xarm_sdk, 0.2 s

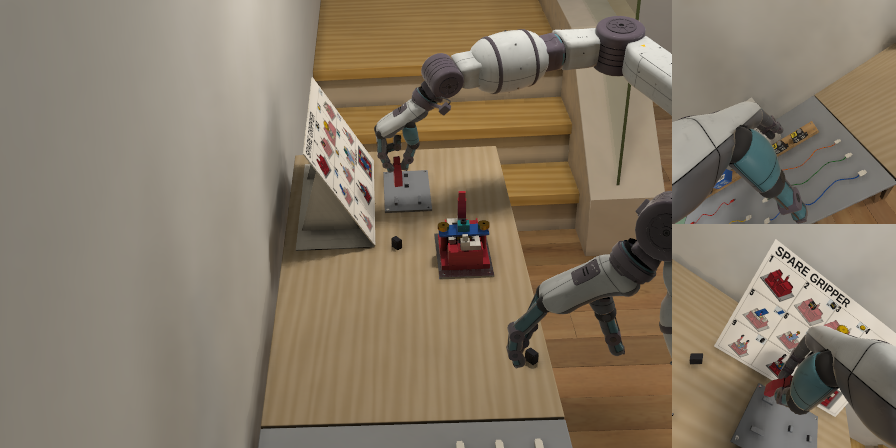R 836 -528 129, 0 0 -100, 100 -1 0, 4, tips 21 40 153, 26 73 155, 8 55 80. L 614 432 350, 0 0 -100, -100 0 0, 119, tips 21 14 152, 30 -130 154, 6 -130 154. Base. Camera 872 1467 1257, 5 -84 -54, -100 -2 -7
right.set_servo_cartesian([836.2, -527.6, 128.7, 180.0, 0.2, 89.7])
right.set_gripper_position(26)
right.move_thumb(20.5, 39.8, 152.5)
right.move_index(25.7, 73.1, 154.6)
right.move_middle(8.5, 54.6, 79.8)
left.set_servo_cartesian([614.2, 431.7, 349.9, 179.9, 0.1, -90.0])
left.set_gripper_position(850)
left.move_thumb(21.4, 13.5, 151.9)
left.move_index(29.9, -129.6, 153.6)
left.move_middle(5.8, -130.1, 154.5)
base.move(0.0, 0.0, 0.0)

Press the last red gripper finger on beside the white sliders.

right.set_servo_cartesian([838.8, -475.5, 148.2, 180.2, 0.0, 89.7])
right.set_gripper_position(0)
right.move_thumb(25.1, 61.8, 145.5)
right.move_index(28.1, 51.8, 145.9)
right.move_middle(8.4, 54.7, 79.6)
left.set_servo_cartesian([613.8, 432.0, 349.6, 180.0, 0.0, -90.0])
